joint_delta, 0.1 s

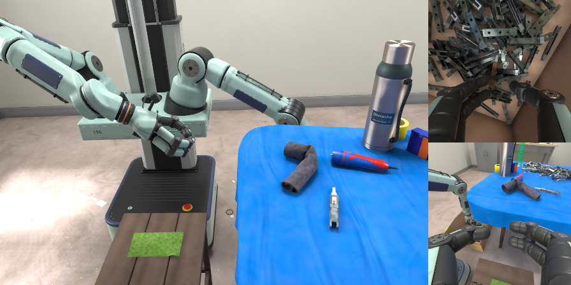R joints 0 53 40 101 5 31 -2, 500 248 814, -15 82 -55, 98 17 0, 32, tips 0 -28 158, 15 27 160, -15 26 160. L joints 75 93 -28 64 78 25 -129, 54 678 104, 0 0 -100, -90 -44 0, 38, tips 0 31 176, 15 -29 178, -15 -29 178. Torso joints 285. Camera 1281 391 1277, -85 -8 -52, -6 100 -7

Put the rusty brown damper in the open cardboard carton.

R500500500500500500500501t500500500i500500500m500500500 L503452523563525484449499t500499500i500500500m500500500
